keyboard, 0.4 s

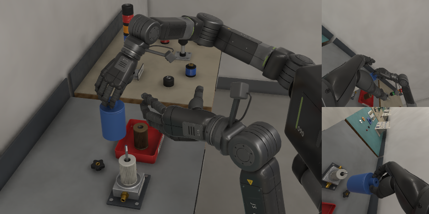R -142 605 919, -34 93 13, -39 -1 -92, 23, tips 15 29 124, 21 66 125, 4 68 125, -12 62 121, -28 64 109. L 21 433 676, -17 6 98, 98 -8 17, 96, tips 15 12 123, 21 -106 124, 4 -106 125, -13 -107 122, -28 -104 102. Camera 1775, -1 57 82, 100 1 0

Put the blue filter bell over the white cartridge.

R> d28 r4 s34 q3 x15 L> s1
